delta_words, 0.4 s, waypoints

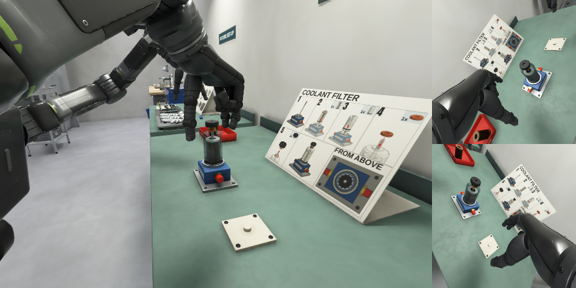R -10 94 378, 0 100 0, 68 0 73, 83, tips 15 -3 125, 24 96 126, 6 96 125, -10 40 66, -21 39 60. L -89 77 740, 0 100 0, -96 0 27, 66, tips 15 8 124, 15 -102 125, 6 -44 74, -10 -40 66, -21 -39 59. Camera 1183, -1 32 95, 100 3 0

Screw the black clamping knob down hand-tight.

R right 0 tipaway 0 open 1t500500500i500500500m500500500r500499499l501500500 L left 35 up 3 away 51 ccw 9 open 3t500502499i500498499m500500500r500500500l500500500
